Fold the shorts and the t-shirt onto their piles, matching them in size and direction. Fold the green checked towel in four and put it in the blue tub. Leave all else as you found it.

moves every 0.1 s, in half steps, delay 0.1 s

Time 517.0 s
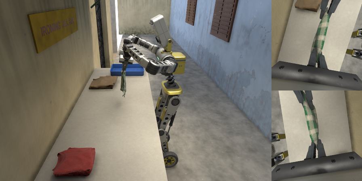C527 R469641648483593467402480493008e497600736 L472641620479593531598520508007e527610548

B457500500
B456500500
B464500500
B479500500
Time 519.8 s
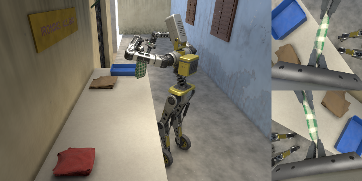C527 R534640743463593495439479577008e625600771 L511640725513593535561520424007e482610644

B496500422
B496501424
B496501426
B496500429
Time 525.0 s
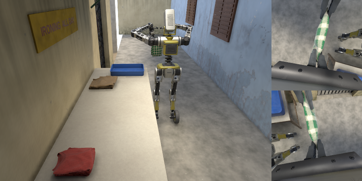C527 R597641938468593519499480598008e684600907 L569640937532593520502520402007e494610887

B502500524
B503500534
R498500500 L498500500 B504500543
R498500499 B505500552
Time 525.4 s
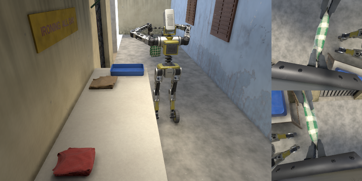C527 R588640938466593516490479597008e675600916 L560640935530593522510520403007e489610877

R498500499 L498500499 B506500560
B506501566
B507501571
B507500574
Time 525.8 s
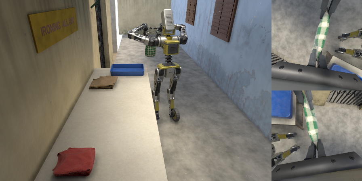C527 R567640935464593510472479594008e656600931 L540640927526593528528520406007e481611855

B507500577
R500500500 L500500500 B507501578
B507501577
R498500499500498502500 B506500574
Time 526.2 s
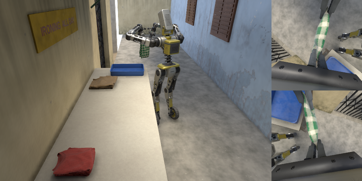C527 R543640926463593501451479585007e629600943 L518640911518593533550520416007e477611828

B506500570
B506501565
B505501559
R500500502 B504500552
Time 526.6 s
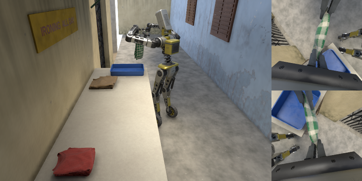C527 R523640913463592492434479572007e606600948 L502640894511593536566520428007e480611805

B504500543
L503498503 B503500533
R500500502500502500500 B502500523
B501500513
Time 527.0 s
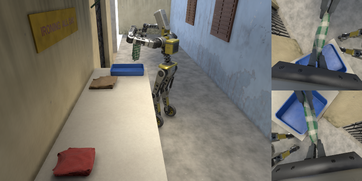C527 R513641904464592488425479563006e593600949 L495640883507593537575520437007e483610793

L502500501
B500500501
B501500502
B501500504
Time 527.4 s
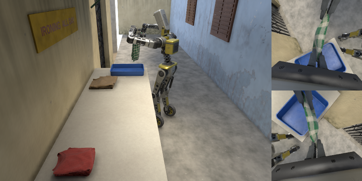C527 R512640903464592488425479563006e592600949 L494640881506593537576520438007e483610792

R500500500 B500500506
B500500508
B501500509
B501500510
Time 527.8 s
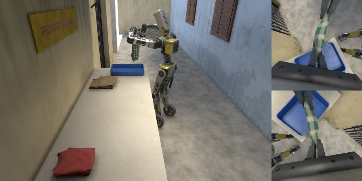C527 R511640902464592487424479561006e589600949 L493640879505593537577520439007e484610790

B501500511
B501500512
B501500513
B501500514
